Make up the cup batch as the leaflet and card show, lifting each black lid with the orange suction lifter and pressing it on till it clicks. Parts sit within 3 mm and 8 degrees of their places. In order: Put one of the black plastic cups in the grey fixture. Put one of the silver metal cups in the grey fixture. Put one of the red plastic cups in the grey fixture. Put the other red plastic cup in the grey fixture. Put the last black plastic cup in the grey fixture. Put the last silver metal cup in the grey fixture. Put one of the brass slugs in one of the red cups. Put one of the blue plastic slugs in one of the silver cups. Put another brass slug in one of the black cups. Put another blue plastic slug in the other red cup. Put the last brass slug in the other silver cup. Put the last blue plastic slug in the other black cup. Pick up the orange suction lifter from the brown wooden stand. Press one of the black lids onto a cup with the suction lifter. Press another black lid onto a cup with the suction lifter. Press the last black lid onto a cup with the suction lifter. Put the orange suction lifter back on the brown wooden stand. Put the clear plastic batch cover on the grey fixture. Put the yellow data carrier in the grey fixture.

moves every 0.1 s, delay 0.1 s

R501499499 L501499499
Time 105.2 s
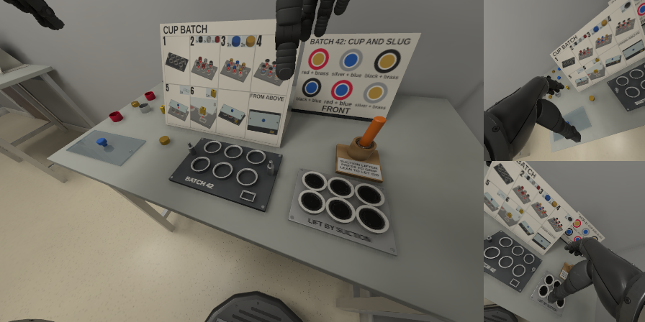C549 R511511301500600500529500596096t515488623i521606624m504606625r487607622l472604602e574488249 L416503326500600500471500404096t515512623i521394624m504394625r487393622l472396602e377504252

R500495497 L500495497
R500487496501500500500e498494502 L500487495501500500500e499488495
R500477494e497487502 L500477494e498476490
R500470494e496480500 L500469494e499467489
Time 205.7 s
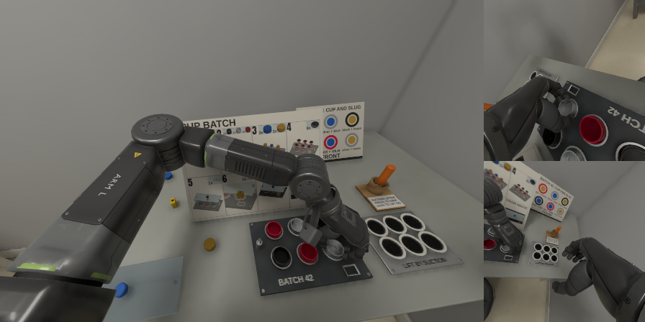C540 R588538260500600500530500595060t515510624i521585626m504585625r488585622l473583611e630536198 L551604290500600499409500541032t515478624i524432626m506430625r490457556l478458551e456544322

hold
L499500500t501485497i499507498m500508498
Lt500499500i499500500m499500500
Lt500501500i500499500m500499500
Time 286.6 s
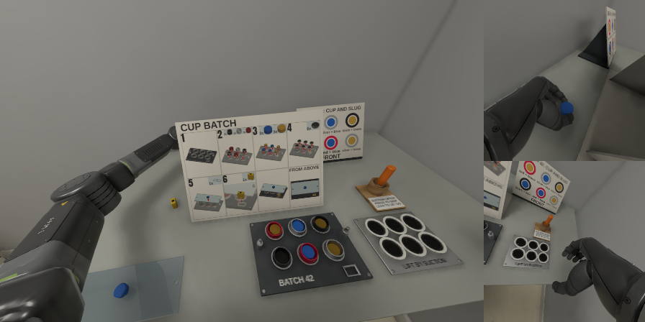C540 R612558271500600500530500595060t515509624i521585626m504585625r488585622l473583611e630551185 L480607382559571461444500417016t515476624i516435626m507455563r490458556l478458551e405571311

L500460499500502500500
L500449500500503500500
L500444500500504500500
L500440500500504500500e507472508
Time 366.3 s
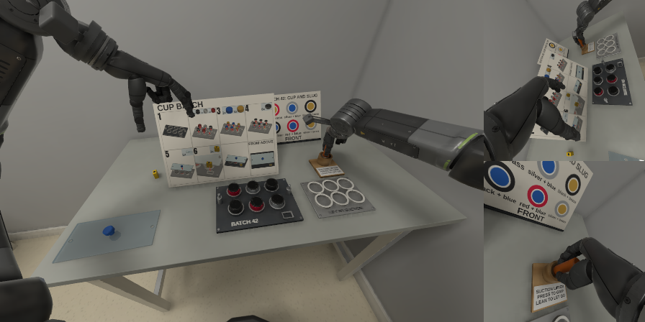C541 R578595375506600503540495592014t516530624i524559625m507560626r490543556l478542551e593540276 L453540337500600499421500438087t515504624i524403625m506400625r490460566l479461560e382539291

Rt500499500i499502500m500502500 L477520485500496500500t500489500i500512500m500512500
Rt500499500i499502500m500502500 L470527482500495500500t500490500i500512500m500512500
R500497498t500498500i500503500m500503500 L466531480500494501500t500493500i500511500m500512500
R500492498t500493500i500509500m500509500r500498502l500499501 L464533478500493501500t500494500i500505500m500512500
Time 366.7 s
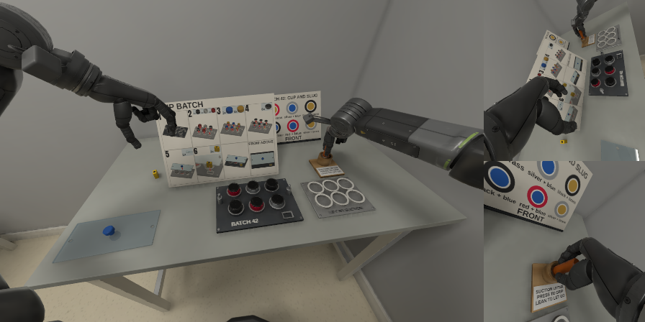C541 R578595375506600503540495592019t515528625i524562626m507563626r490543556l478542551e594540276 L442550331500600500426500433057t515489625i524419626m506415625r490460566l479461560e372546278

R501485499t500488500i500514500m500513500r500498506l501498505 L464534477500493500500i500504500m500505500
R501475499i500513500m500512500r500500505l500499503 L463534477500493500500t500497500i500503500m500504500
R501466497500499500500r500500503l501499505 L463534478500493500500t500497500
R499459492500497500500r500500502l501499504 L463534478500493500500t500498500e491519444
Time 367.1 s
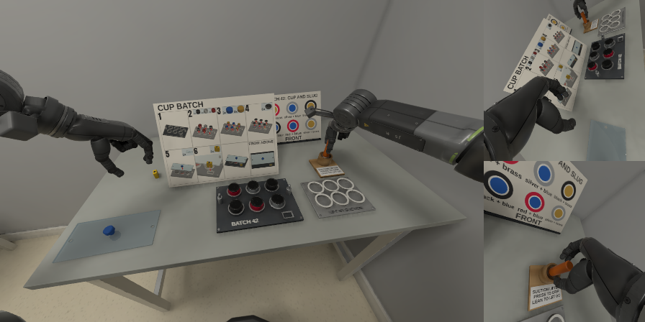C541 R578586375506600503539495592045t515517625i524577626m507577626r490541561l478540555e593536276 L427565323500600500433500426048t515486625i524423626m506422625r490460566l479461560e364554256

R498458484500494500500r500500502 L464534478500494500500t500494499i500504499m500504499r500500498l500500498e496519445
R493467470499491501500r500500502l500500502 L464533478500494501500t500499500i500501500m500501500r499500500l500499500e499519444
R491481456499488501500r500500502 L464534478500493501500i500499500m500499500r500500501l500500501e504518447
R489492448499487501500r500500502l500500501e535489466 L466535479500493501500t500501500r500500501l500500501
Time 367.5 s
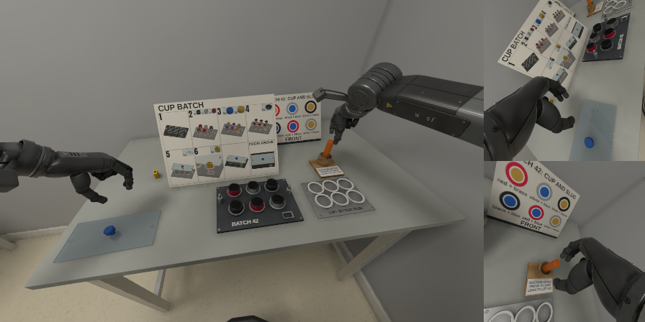C541 R576573364505600503528495596046t515516625i524577626m507577626r490541564l478539559e602529268 L412579315500600500440500420044t515483624i524424625m506424625r490460566l479461559e364562234

R488497446499486502500r500500502e534494465 L468535481500494500500m500499500
R487499447498486502500e529495466 L474532485500495500500
R488500447498486501500r500499501 L481529489500495500500
R488501447498486501500 L490523494
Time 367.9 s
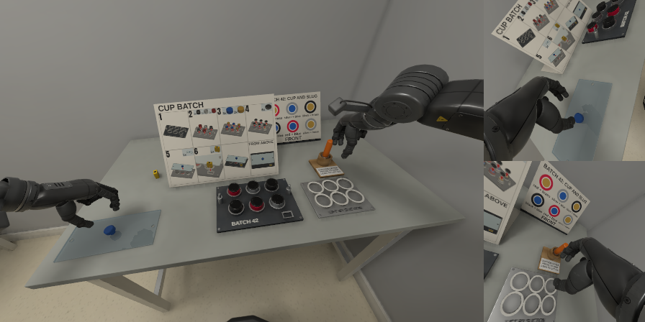C541 R570572343504600503510496599046t515516625i524577626m507577626r490541566l478539560e614527254 L401593309500600500446500416045t515483624i524423625m506423625r490460566l479461560e367567219

R488500447498486502500 L496517497500498501500
R488501447498486502500 L500509499
R488502448498487501500 L501504500
R488508449498487501500
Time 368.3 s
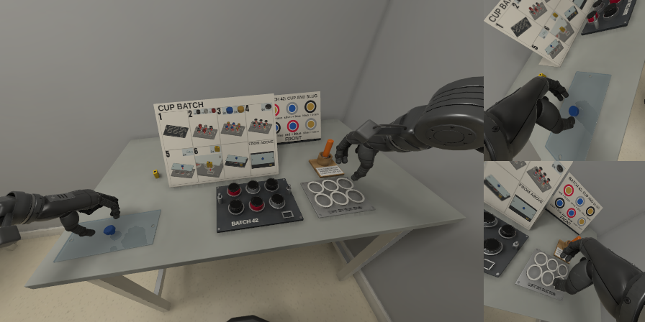C541 R565573322502600502491498600046t515516625i524577626m507577626r490540566l478539560e622529241 L399598308500600500448500415045t515483624i524423625m506423625r490460566l479461560e368567216

R489515452498487501500e515509471
R492523463498488501500
R495527476498490501500
R498524488498492501500 L501499500
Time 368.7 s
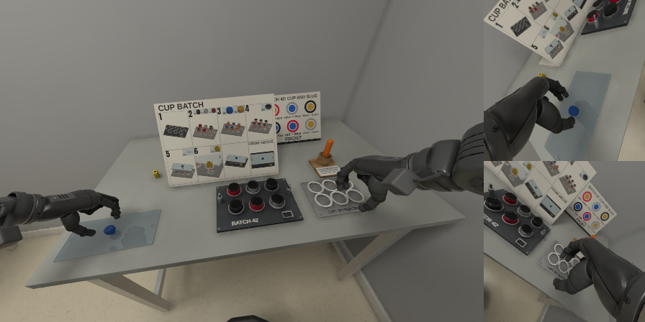C540 R561581307501600501475499597046t515516625i524577626m507577626r490540566l478539560e627534232 L399598309500600500448500415045t515483624i524423625m506423625r490460566l479461560e368567216

R499518495499495501500
R500509499
hold
hold
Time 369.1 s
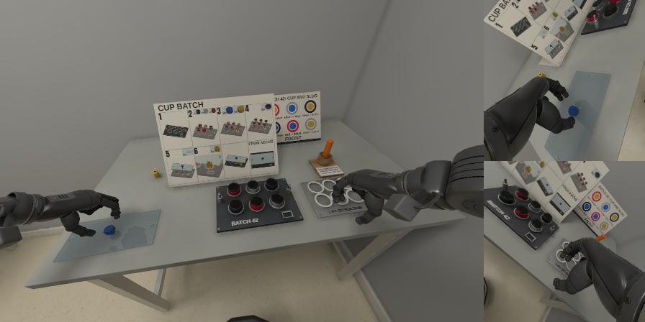C541 R560585305500600500471500596046t515516625i524577626m507577626r490540566l478539560e628536231 L400598308500600500448500415045t515483624i524423625m506423625r490460566l479461560e368567216

R501500500
hold
R502501501 L501499501
R502501502
hold
L500500501
hold
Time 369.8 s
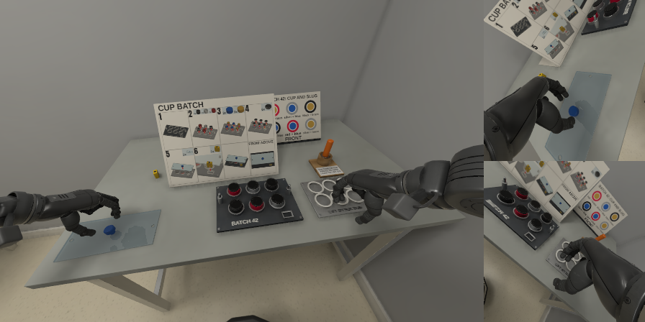C541 R561586306500600500471500596046t515516625i524577626m507577626r490540566l478539560e628536231 L400598309500600500448500415045t515483624i524423625m506423625r490460566l479461560e368567216

hold
L500506499t500497500i500503500m500503500
L498513498t500495500i500505500m500505500
L498517498i500505500
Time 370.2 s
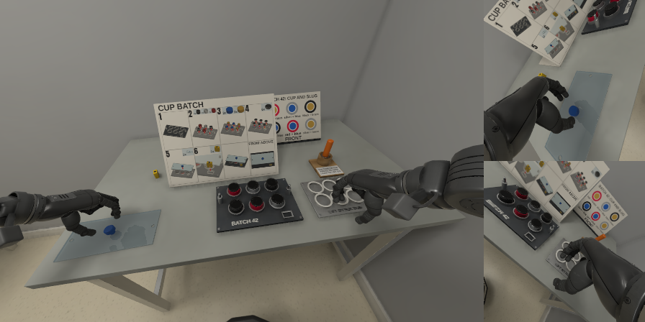C541 R561586306500600500471500596046t515516625i524577626m507577626r490540566l478539560e628536231 L399600309500600500448500415042t515482624i524425625m506425625r490460566l479461560e368567215

L499517499501500500500t500496500i500505500m500505500
L501513500t500497500i500505500m500505500
L501508500t500497500i500505500m500505500
L501503500500500500500t500496500i500505500m500505500
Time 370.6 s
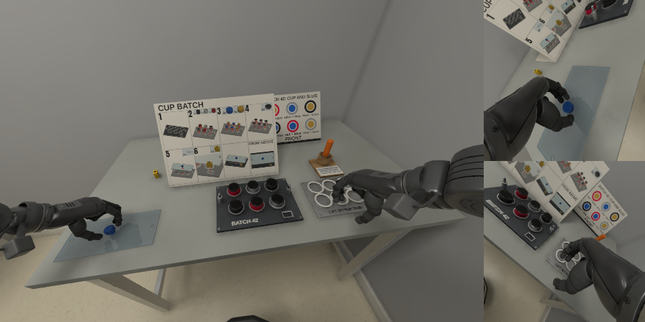C541 R561586306500600500471500596046t515516625i524577626m507577626r490540566l478539560e628536231 L399606308500600501448500415030t515477624i524432625m506431625r490460566l479461560e369568214

Lt500496500i500505500m500505500
Lt500496500i500505500m500505500
Lt500496500i500505500m500505500
Lt500501500i500501500m500505500
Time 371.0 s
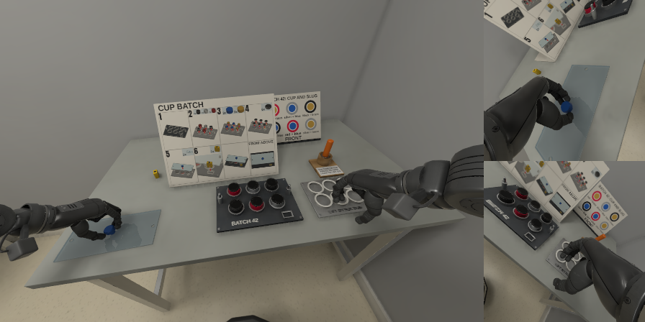C541 R561586306500600500471500596046t515516625i524577626m507577626r490540566l478539560e628536231 L399607308500600501448501415021t515473625i524437626m506437626r490460566l479461560e369568214

Lt500495499i499503499m500501499
Lt501489497i499505498m500503498r500500497l500500497
Lt501488497l501500497
Lr500500497
L501498501i499506498m500505498r500500497l501499497
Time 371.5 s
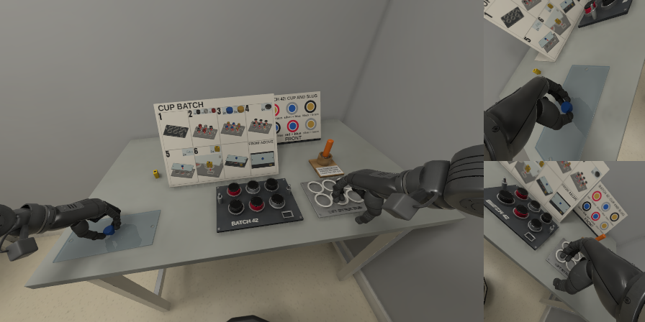C541 R561586306500600500471500596046t515516625i524577626m507577626r490540566l478539560e628536231 L399607308500600500448500415019t515472624i524438625m506438625r490460563l479461557e369568214

L501492501t501489497e500504503
L501484500r500500497l500500498
L502472500r500500497l500500498
L504462502t501488497l500500498
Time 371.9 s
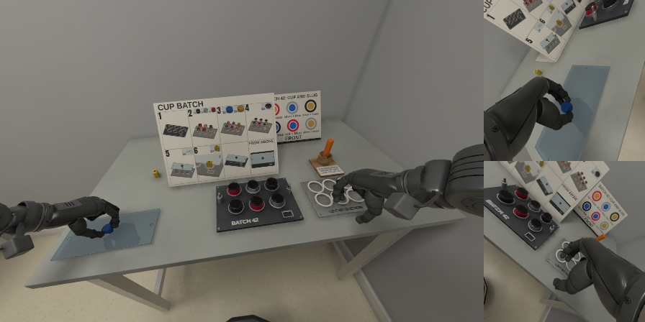C541 R561585306500600500471500596046t515516625i524577626m507577626r490540566l478539560e628536231 L399602308500600501448501415019t515472624i524438625m506438625r490460560l479460554e369567214

L511455506t501487497i499507498m500506498r500499497l500499498
L519454511t501486496i499508498l500499498e489491529
L531461517500501500500e489489541
L540472522500501500500m499507497r499499499l500499499e489486546
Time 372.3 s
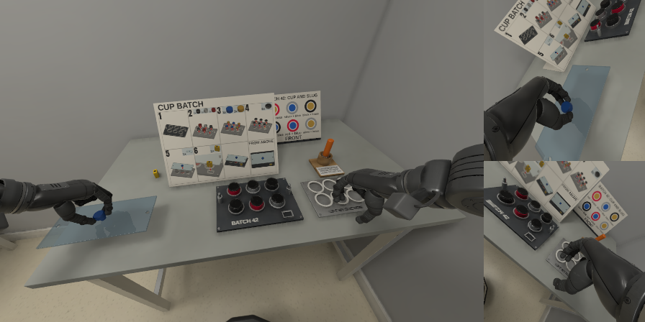C540 R561586306500600500471500596046t515516625i524577626m507577626r490540566l478539560e628536231 L404586312500600501448501415019t515472624i524438625m507438625r490459557l478459552e365564226

L547486526e492483552
L549492528e495484553
L551498527500501500500r500498499
L551498527
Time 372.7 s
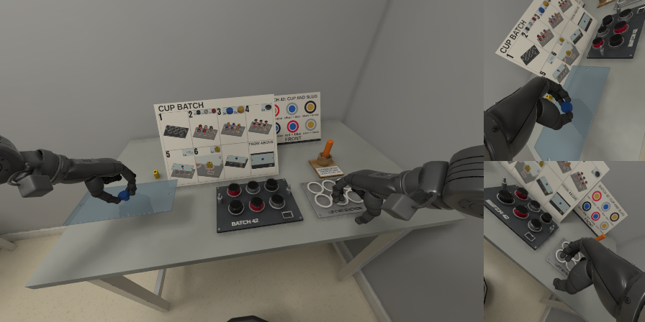C541 R561586306500600500471500596046t515516625i524577626m507577626r490540566l478539560e628536231 L422581321500600500447500415018t515472624i525438625m506438625r490458556l478458551e363557247

L551498525
L552498523
L553498519
L554498515
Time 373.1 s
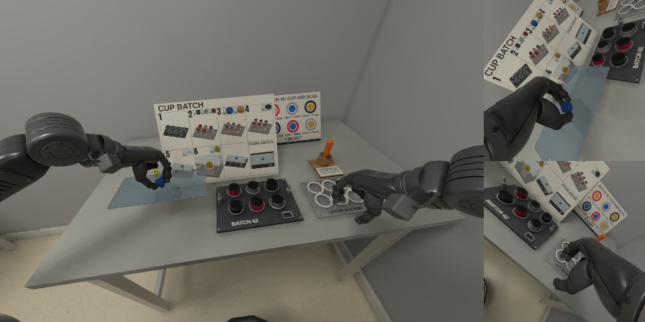C541 R561586306500600500471500596046t515516625i524577626m507577626r490540566l478539560e628536231 L443581331500600500446500416018t515472624i525438625m506438625r490457556l478458551e368551271

L556498510501501500500
L556498505
L556498501e534487548
L557498499
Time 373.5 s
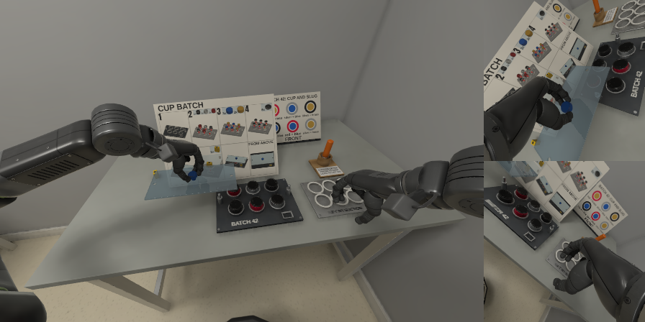C541 R561586306500600500471500596046t515516625i524577626m507577626r490540566l478539560e628536231 L465581335500600500446500416018t515472624i525438625m506438625r490457556l478458551e381547292

L556498498
L556499498500501499500
L555501498e546491535
L553504498
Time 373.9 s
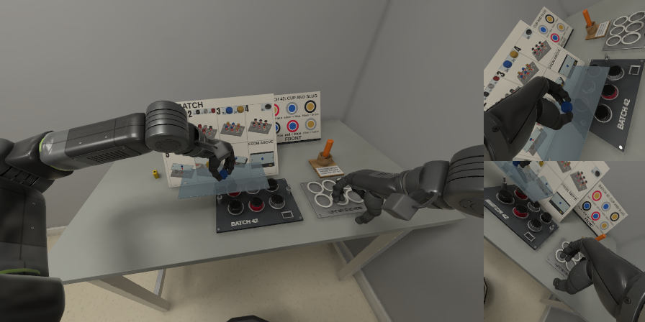C541 R560586306500600500471500596046t515516625i524577626m507577626r490540566l478539560e628536231 L488581335500600500445500416018t515472624i525438625m506438625r490457556l478458551e399543309

L544509498
L533514498
L518515498
L507514499
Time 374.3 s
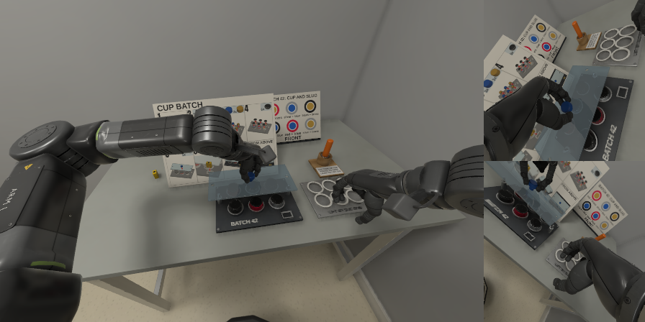C541 R560586306500600500471500596046t515516625i524577626m507577626r490540566l478539560e627536230 L505585334500600500445500416018t515472624i525438626m506438625r490457556l478458551e412543316

L500509499
L499504499
L499501499
hold
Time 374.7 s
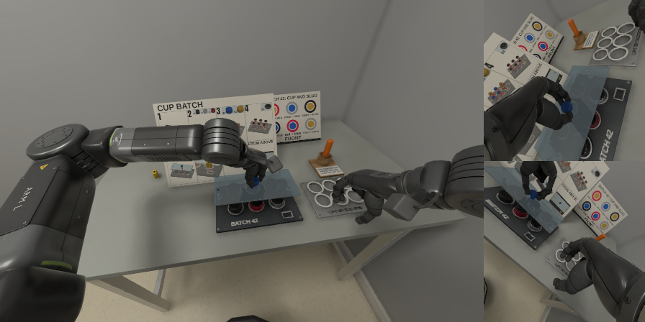C541 R560586306500600500471500596046t515516625i524577626m507577626r490540566l478539560e628536230 L506589334500600500445500416018t515472624i525438626m506438625r490457556l478458551e412545316

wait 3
L499498499
L498497499
hold
hold
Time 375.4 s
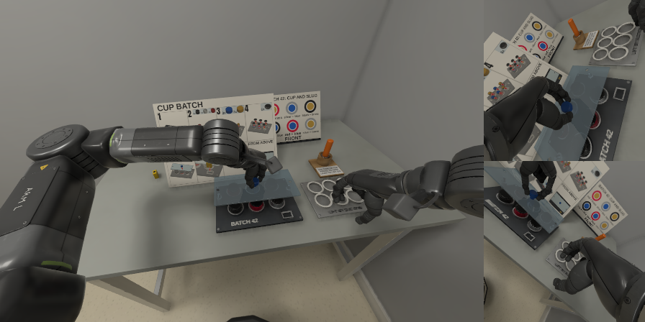C541 R560586306500600500471500596046t515516625i524577626m507577626r490540566l478539560e628536230 L505589334500600500445500416018t515472624i525438626m506438625r490457556l478458551e412545316

L499499498
hold
hold
L499502500500501499500
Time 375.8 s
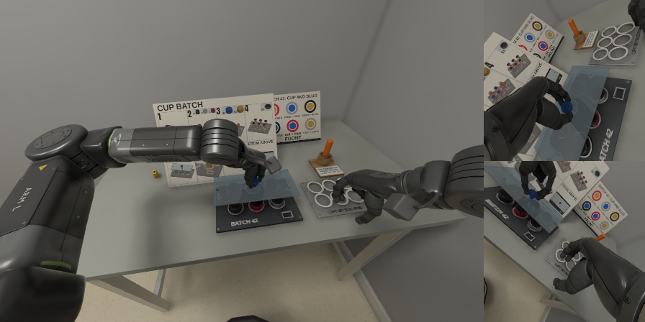C541 R560586306500600500471500596046t515516625i524577626m507577626r490540566l478539560e628536230 L505589333500600500445500416018t515472624i525438626m506438625r490457556l478458551e412545316

L499506499500501498500
R499499499 L499506499
L500502499501500499500
hold
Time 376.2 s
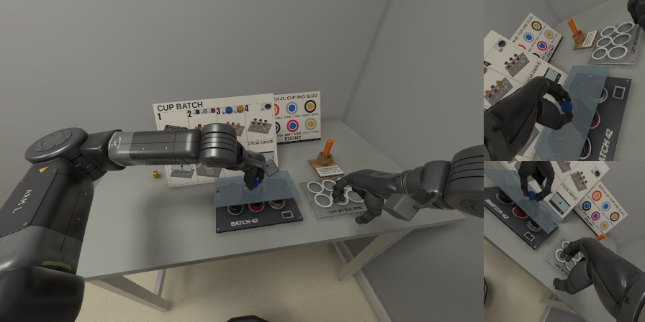C541 R560586306500600500471500596046t515516625i524577626m507577626r490540566l478539560e628536230 L505591334502600500444501417018t515472624i525438626m506438625r490457556l478458551e411547316

L500499499
hold
hold
Lt502486496i498508497
L499499499
